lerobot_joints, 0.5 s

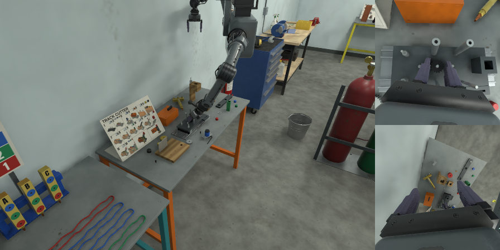R joints -14 141 48 129 -67 50 79, 340 -219 594, 0 0 -100, -100 0 0, 94. L joints 55 72 -122 105 8 -9 -118, 352 325 71, 45 -38 -81, -64 -77 0, 36. Torso joints 650. Base. Camera 286 1860 1079, 5 -82 -57, -100 -5 -1
{"right_j1.pos": -13.6, "right_j2.pos": 141.1, "right_j3.pos": 47.8, "right_j4.pos": 129.0, "right_j5.pos": -67.1, "right_j6.pos": 50.5, "right_j7.pos": 78.7, "right_grip.pos": 100, "left_j1.pos": 54.7, "left_j2.pos": 72.0, "left_j3.pos": -121.6, "left_j4.pos": 105.0, "left_j5.pos": 8.1, "left_j6.pos": -9.1, "left_j7.pos": -118.4, "left_grip.pos": 39, "t1.pos": 649.6, "forward.pos": 0.0, "left.pos": 0.0, "turn_left.pos": 0.0}

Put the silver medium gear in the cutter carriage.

{"right_j1.pos": -13.6, "right_j2.pos": 141.1, "right_j3.pos": 47.8, "right_j4.pos": 129.0, "right_j5.pos": -67.1, "right_j6.pos": 50.5, "right_j7.pos": 78.6, "right_grip.pos": 100, "left_j1.pos": 61.2, "left_j2.pos": 82.8, "left_j3.pos": -117.8, "left_j4.pos": 117.3, "left_j5.pos": -2.9, "left_j6.pos": -11.2, "left_j7.pos": -118.7, "left_grip.pos": 39, "t1.pos": 649.6, "forward.pos": 0.0, "left.pos": -0.1, "turn_left.pos": 0.0}
